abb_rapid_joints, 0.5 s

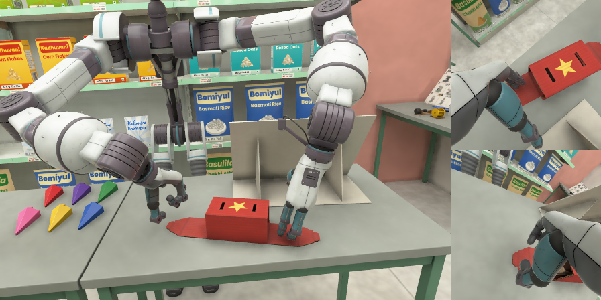R joints 83 24 -81 82 106 -83 -93, 610 44 43, -1 6 -100, -82 57 5, 24, tips 24 27 133, 25 89 135, 9 54 93. L joints 117 53 -128 85 115 -54 6, 662 360 65, -61 -7 -79, -77 32 56, 119, tips 21 14 152, 30 -130 154, 6 -131 154. Torso joints 502. Base. Camera 1286 174 463, -94 4 -34, 7 100 -6
T_ROB_R: MoveAbsJ [83.4,23.5,-80.8,81.8,106.3,-82.7,-93.2], vmax, fine, tool0;
T_ROB_R: g_MoveTo 24.2;
T_ROB_R: Set_thumb [23.8,27.1,133.0];
T_ROB_R: Set_index [25.1,89.2,135.4];
T_ROB_R: Set_middle [8.6,54.3,92.6];
T_ROB_L: MoveAbsJ [116.8,53.3,-127.6,84.5,114.9,-54.2,6.0], vmax, fine, tool0;
T_ROB_L: g_MoveTo 119.0;
T_ROB_L: Set_thumb [21.4,13.7,151.9];
T_ROB_L: Set_index [29.9,-129.6,153.6];
T_ROB_L: Set_middle [5.7,-130.6,154.2];
Set_torso [502.0];
Set_base [0.0,0.0,0.0];

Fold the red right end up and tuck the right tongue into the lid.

T_ROB_R: MoveAbsJ [85.3,19.0,-84.3,77.7,103.8,-91.0,-104.5], vmax, fine, tool0;
T_ROB_R: g_MoveTo 25.7;
T_ROB_R: Set_thumb [23.8,26.1,133.0];
T_ROB_R: Set_index [24.1,90.2,135.4];
T_ROB_R: Set_middle [8.6,54.1,92.4];
T_ROB_L: MoveAbsJ [115.8,52.5,-127.4,83.1,116.2,-55.4,4.9], vmax, fine, tool0;
T_ROB_L: Set_thumb [21.3,13.5,151.9];
T_ROB_L: Set_middle [5.6,-141.6,152.6];
Set_base [0.0,0.1,0.0];
